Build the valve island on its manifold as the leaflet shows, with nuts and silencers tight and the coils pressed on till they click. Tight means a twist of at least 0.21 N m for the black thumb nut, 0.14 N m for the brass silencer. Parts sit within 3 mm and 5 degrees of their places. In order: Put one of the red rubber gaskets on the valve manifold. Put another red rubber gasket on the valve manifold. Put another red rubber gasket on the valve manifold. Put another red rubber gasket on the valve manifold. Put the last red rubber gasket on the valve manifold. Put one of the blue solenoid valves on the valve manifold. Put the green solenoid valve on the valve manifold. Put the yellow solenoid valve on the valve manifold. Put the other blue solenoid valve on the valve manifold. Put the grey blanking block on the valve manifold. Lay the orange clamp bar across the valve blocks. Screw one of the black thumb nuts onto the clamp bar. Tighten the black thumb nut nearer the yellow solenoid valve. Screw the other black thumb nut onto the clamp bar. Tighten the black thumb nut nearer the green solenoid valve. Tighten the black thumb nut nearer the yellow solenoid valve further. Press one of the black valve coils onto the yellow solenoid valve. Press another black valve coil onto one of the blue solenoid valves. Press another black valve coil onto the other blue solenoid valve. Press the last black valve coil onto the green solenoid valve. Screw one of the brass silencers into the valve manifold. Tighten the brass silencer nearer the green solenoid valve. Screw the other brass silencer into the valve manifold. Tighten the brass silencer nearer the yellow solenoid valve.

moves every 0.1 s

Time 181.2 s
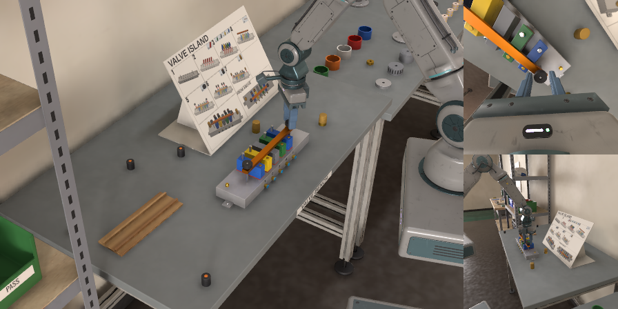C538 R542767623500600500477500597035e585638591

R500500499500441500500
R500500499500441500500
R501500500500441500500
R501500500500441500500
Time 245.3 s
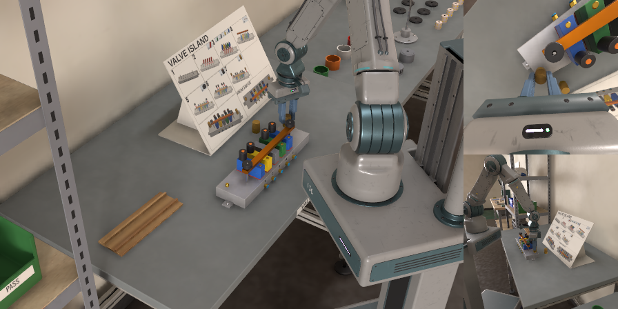C538 R541773637500600500412500453023e575641604

R499506500
R500504500
R500502500
hold
hold
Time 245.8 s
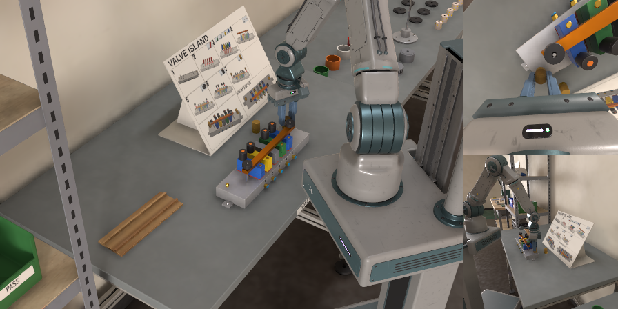C538 R541775637500600500412500453023e575642605

R500502500500523500500
R500502500500546500500
R500502500500556500500
R500502500500557500500
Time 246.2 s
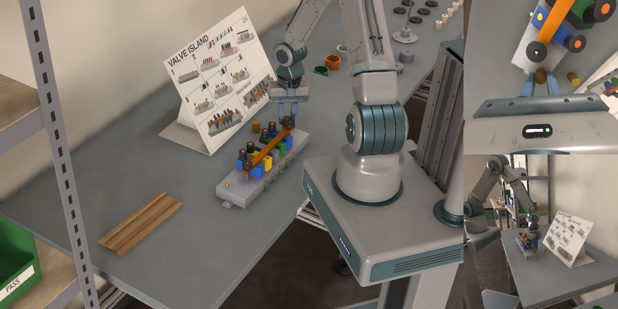C538 R541775637500600500400500504023e569640603

R500502500500558500500
R500502500501558500500
R499502500501558500500
R499502500500557500500
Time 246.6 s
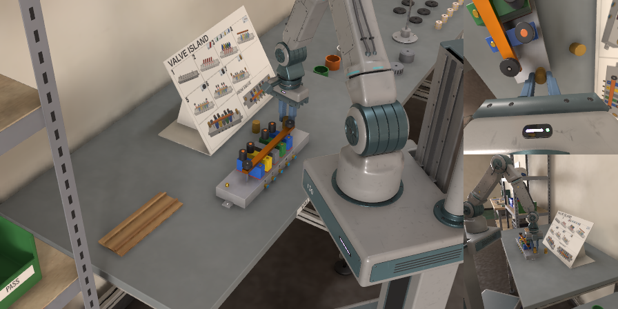C538 R542775637500600500437500577023e561639600

R499502501500557501500
R499502501501558501500
R499502501501558500500
R499502501500557500500
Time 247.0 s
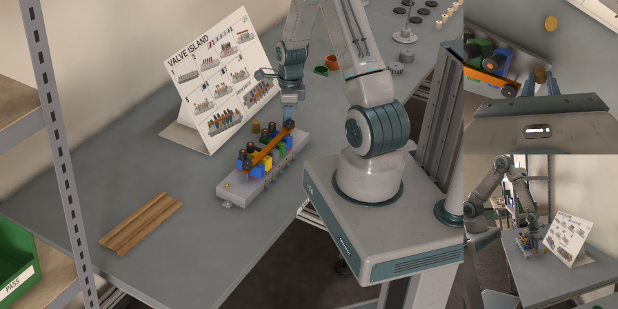C538 R542775637500600500515500599023e553639597

R498502501500557500500
R498502501501558500500
R498502502501558500500e477505491
R499501502501557501500
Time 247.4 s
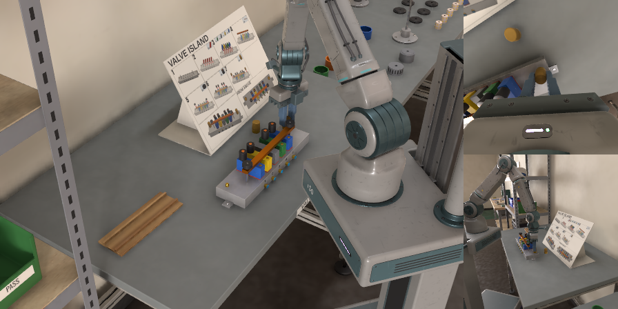C538 R542775636500600500584500554023e544640594

R499501502501557500500
R499501502500558500500
R499501502500558500500
R499501502501557500500
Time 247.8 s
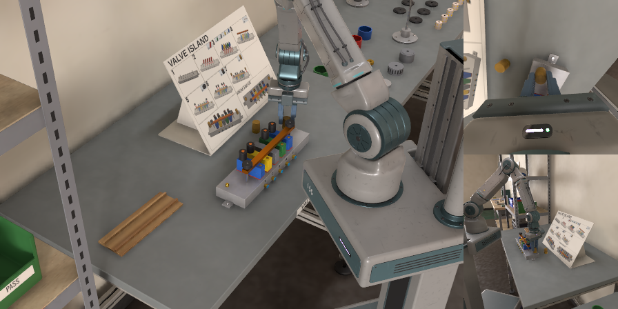C538 R541776636500600499596500474023e536642590

R499501502501557500500
R499501502501558500500
R499501502501558500500
R499501502501557500500
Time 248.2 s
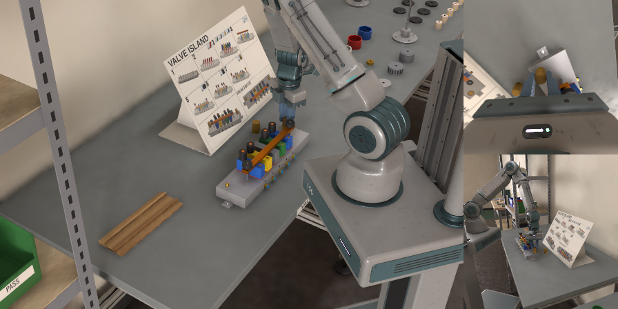C538 R541776637500600500545500411023e526646586

R499501502501557500500
R499501502500558500500
R499501501500558500500
R499501501501558500500
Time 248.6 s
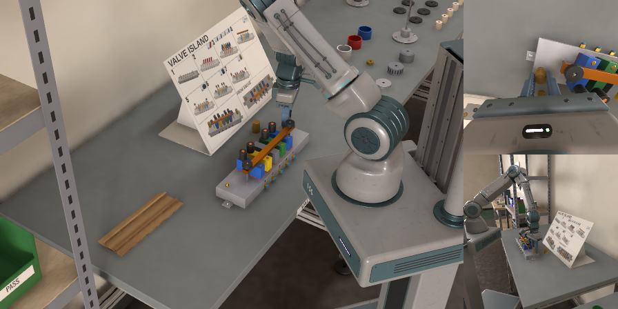C538 R541776637500600500463500407023e518652583

R499501501501557500500
R499501501500557500500
R499501501500557500500
R499501501501558500500
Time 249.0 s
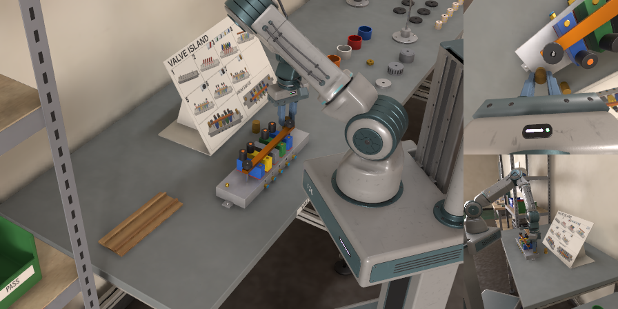C538 R542776637500600500406500466023e511657580

R499500501501558501500e485516493
R499500501500554501500
R498500501500534500500
hold
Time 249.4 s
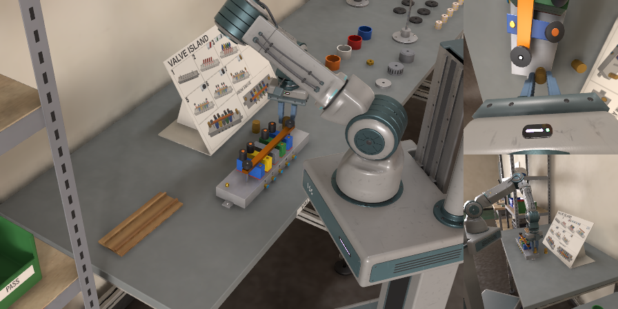C538 R542776637500600500406500535023e506663578

hold
hold
R498499501
R498498501
R498497501
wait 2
R498497501500500500510
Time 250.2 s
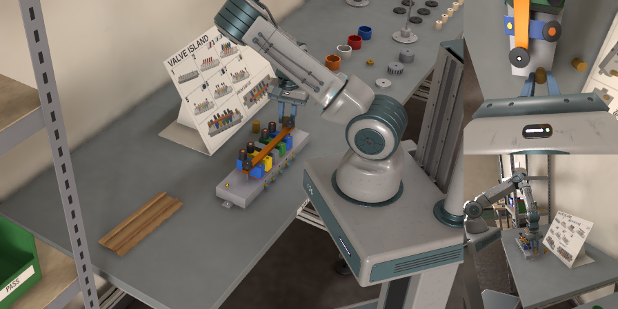C538 R542776637500600500407500537023e506663577

R498497501500500500509
hold
R500500499
R500501499500487500500
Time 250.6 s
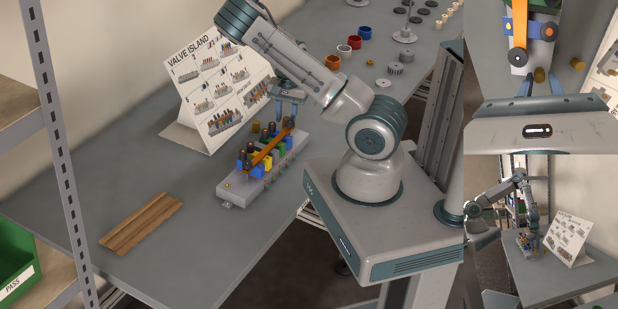C538 R541775637500600500407500537032e506663577

R500503500500464500500
R501503500500448500500
R500501500500443500500
R500500500500442500500
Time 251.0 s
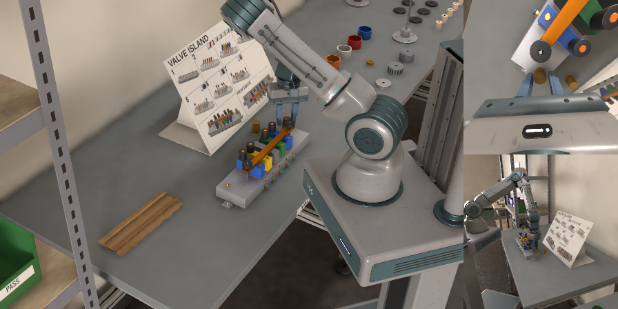C538 R541776637500600500404500472032e510658580

R500499500500442500500e514487507
R500499500500442500500
R500500500500442500500
R500500500500442500500
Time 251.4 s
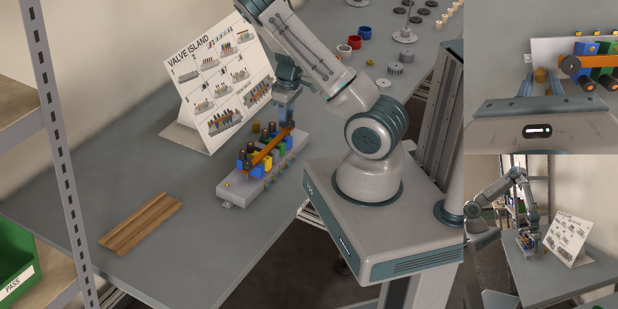C538 R541776637500600500459500409032e517652583

R500500500500442500500
R500500500500442500500
R500500500500442500500
R501499500500442500500
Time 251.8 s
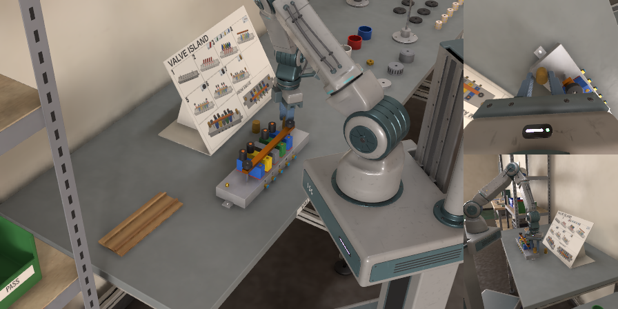C538 R541776637500600500543500410032e526647587

R501499499500442500500
R500500499500442500500
R500500500500442500500
R500500500500442500500
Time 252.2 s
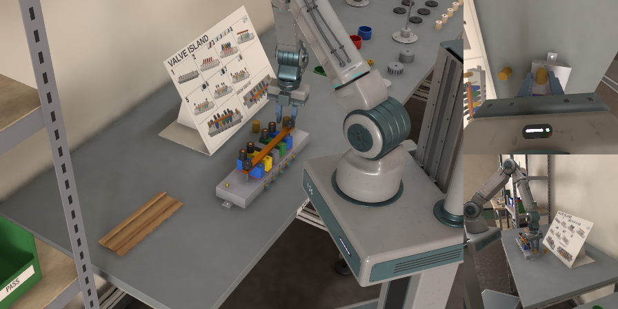C538 R541776637500600500597500474032e535642590

R500500500500442500500
R501500500500442500500
R501500500500442500500
R500499500500443500500
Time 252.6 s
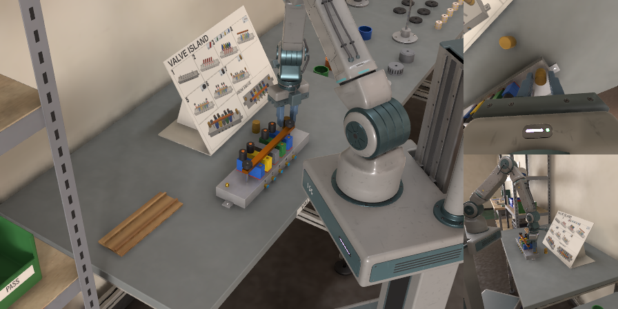C538 R541776637500600500582500557032e545640594

R500499500500443499500
R500500500500442499500
R500501500500442500500
R500500500500443500500
